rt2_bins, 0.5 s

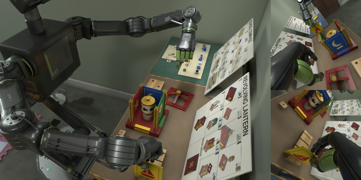R 625 -280 905, 25 0 -97, -1 100 0, 14, tips 15 33 124, 24 62 125, 7 61 125, -10 40 66, -22 39 59. L 602 190 981, 1 -21 -98, -7 98 -21, 22, tips 15 -21 124, 15 -73 125, 7 -43 74, -10 -40 66, -22 -39 59. Base. Camera 747 -643 1540, -30 70 -65, 92 38 -2

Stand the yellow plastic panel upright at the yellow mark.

0 128 128 128 128 128 128 255 128 134 128 128 121 128 128 122 128 128 128 128 128 128 128 128 128 128 128 128 128 196 128 128 128 128 128 128 128 128 128 128 128 128 128 128 128 128 128 128
